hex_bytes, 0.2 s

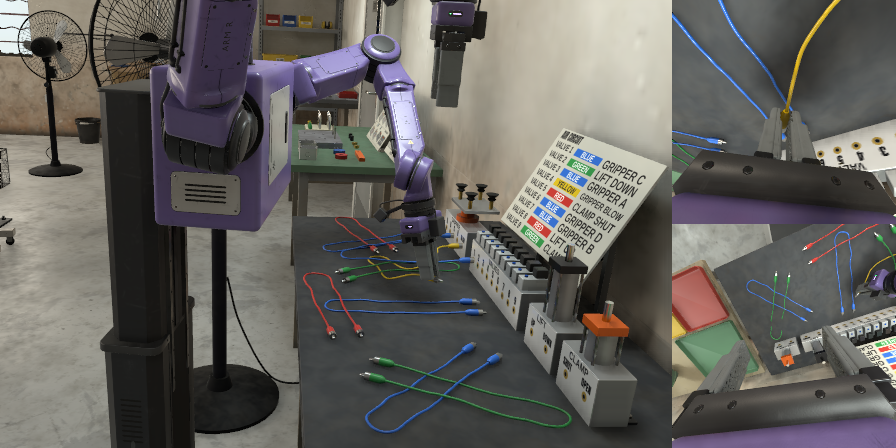R 158 83 906, 0 100 0, 8 0 100, 94. L 219 474 1211, 22 96 -17, 61 0 79, 12. Base. Camera 541, 2 30 95, 100 -5 0

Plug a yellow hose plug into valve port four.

80080080080080080000080B8AF809793801689FED800800800
